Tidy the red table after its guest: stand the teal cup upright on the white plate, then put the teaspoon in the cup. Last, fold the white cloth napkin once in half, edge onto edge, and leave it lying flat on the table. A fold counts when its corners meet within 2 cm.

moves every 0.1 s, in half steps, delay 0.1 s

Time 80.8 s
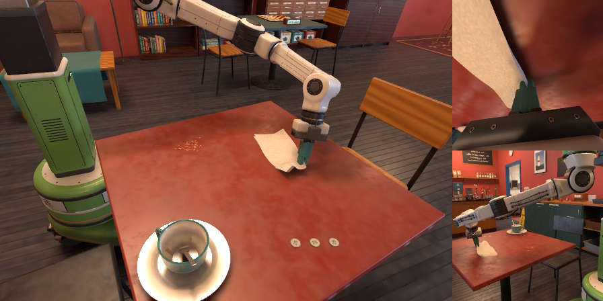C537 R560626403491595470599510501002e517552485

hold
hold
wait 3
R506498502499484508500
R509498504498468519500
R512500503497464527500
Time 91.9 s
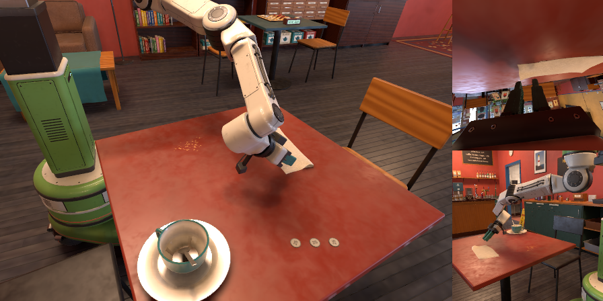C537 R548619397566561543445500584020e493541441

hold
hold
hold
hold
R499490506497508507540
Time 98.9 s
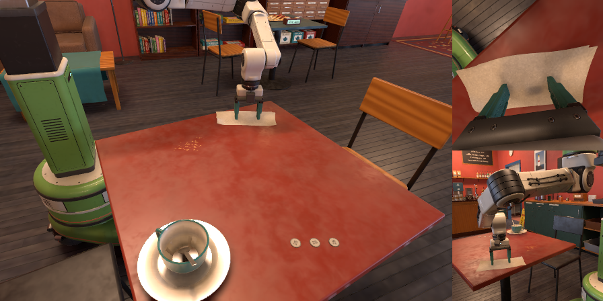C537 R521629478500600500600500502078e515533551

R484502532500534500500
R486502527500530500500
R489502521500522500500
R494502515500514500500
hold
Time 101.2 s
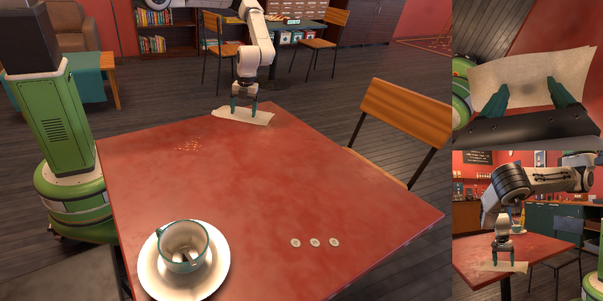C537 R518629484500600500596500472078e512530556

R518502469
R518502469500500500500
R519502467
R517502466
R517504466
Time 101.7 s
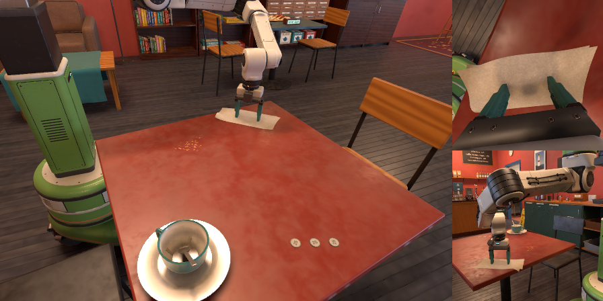C537 R523629476500600500596500472078e515532549

R520504465
R520502463
R520502463
R519502462
R517502466
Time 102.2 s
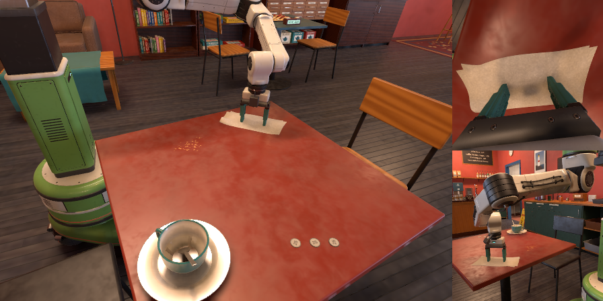C537 R528629467500600500596500472078e519535541

R515502471
R511502481
hold
hold
hold
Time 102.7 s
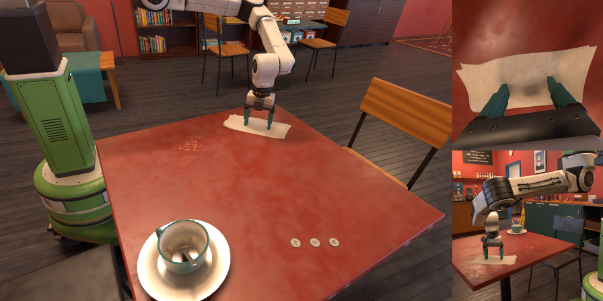C537 R531629461500600500596500472078e520536536

R496484498
R492468499
R494472499
hold
hold
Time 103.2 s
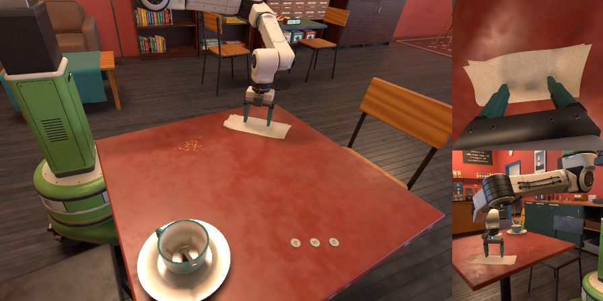C537 R530624461500600500596500472078e520534537

hold
R481488498500500500460
R462478497500500500460e502480501
R445472496500500500460e503474499
R434476495
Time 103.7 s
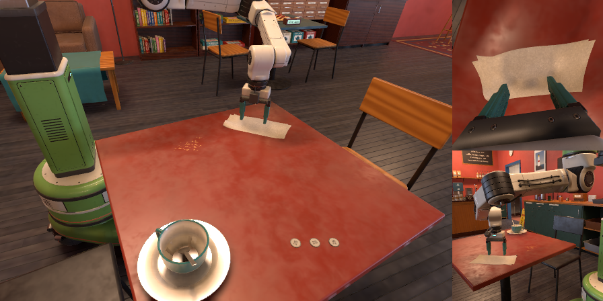C537 R525621461500600500596500472078e520532537

R429486493500500500460
R427496492500500500460
R428502495502500501460
R432506496501500503460e504506480
R449514502499500502467
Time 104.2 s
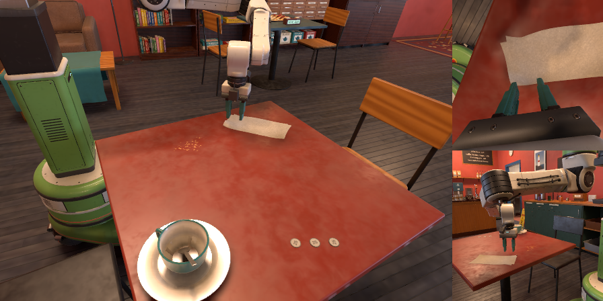C537 R507619459500600500596500472038e521531535

R468522508
R487528514
R499528517
R505528519
R505526519
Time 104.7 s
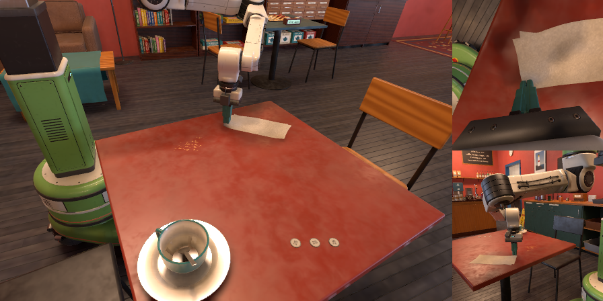C537 R501625462500600500596500473001e521534535

R504516515
R504504511
R504500511
R503500512
R502500510
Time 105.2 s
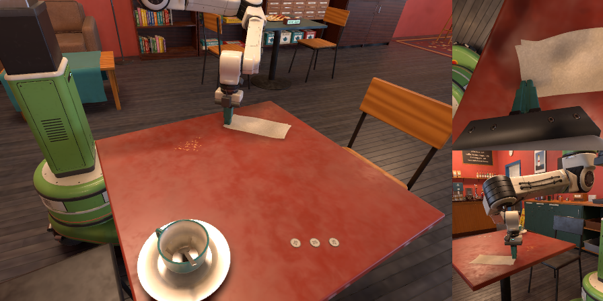C537 R502628466500600500596500473001e519536539

R502496505
R504480502
R506462502e501470503
R512448503e501456507
R520444504
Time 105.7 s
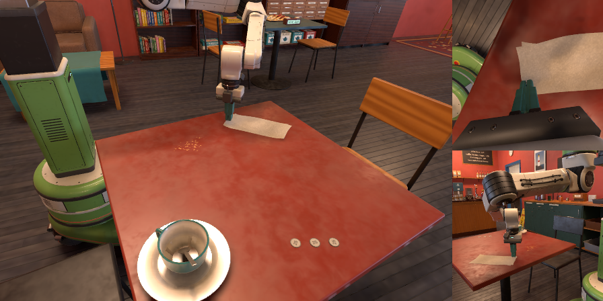C537 R503623467500600500596500472001e519533541

R514462502
R506486501
hold
R500500500
hold
R503488497500500500540
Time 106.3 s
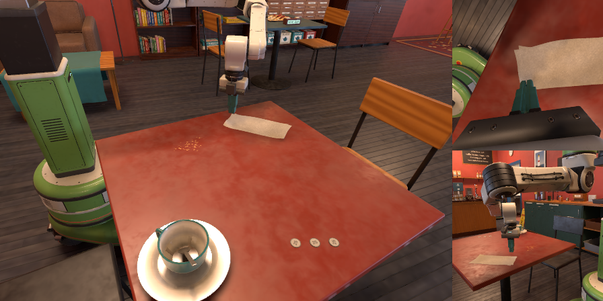C537 R506617467500600500596500473001e519527543

R507470494500500500540
R516442487500500500540
R524412480500500500540e501444494
R531396474500500500540e500434489
R531394470500500500540e499434487
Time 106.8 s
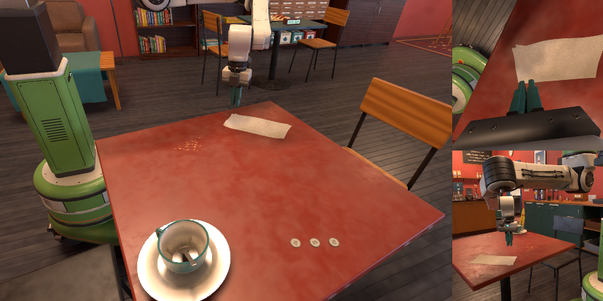C537 R509606465500600500596500473011e519520542

R527410473500500500539
R520436480
R512462488
hold
R501496498
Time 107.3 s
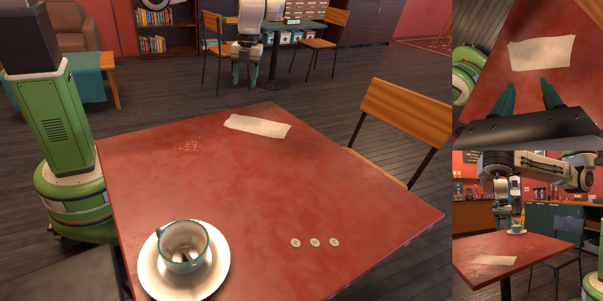C537 R515586459500600500596500472056e518509540

hold
hold
hold
hold
hold
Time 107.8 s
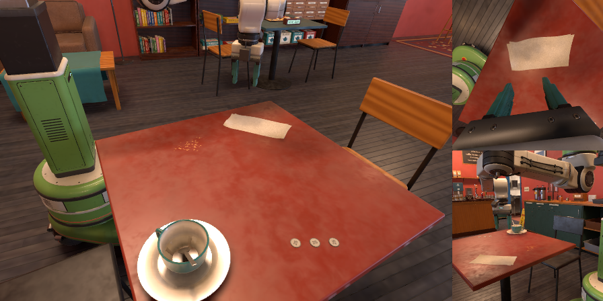C537 R515585459500600500596500472059e518508540

hold
hold
hold
hold
hold
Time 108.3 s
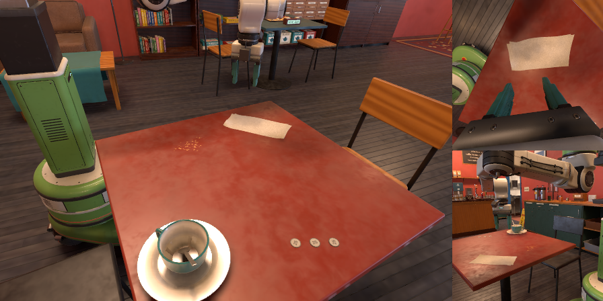C537 R515585459500600500596500472059e518508540

done
